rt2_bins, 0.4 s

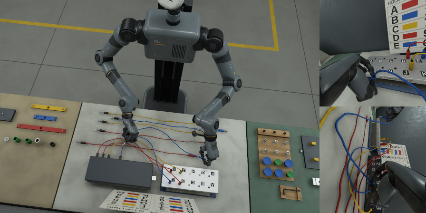R 562 -180 62, 64 -34 -69, 58 80 15, 2, tips 15 32 108, 25 55 110, 6 45 63, -14 43 56. L 630 250 124, 22 -23 -95, -81 -58 -5, 2, tips 16 -33 107, 25 -56 109, 6 -45 64, -14 -43 56. Base. Camera 965 23 1394, -44 -3 -90, -12 99 3

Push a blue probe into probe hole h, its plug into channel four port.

0 158 154 120 128 132 204 255 128 128 128 128 128 128 128 128 128 128 128 128 174 92 140 54 113 151 255 128 128 128 128 128 128 128 128 128 128 128 128 128 128 128
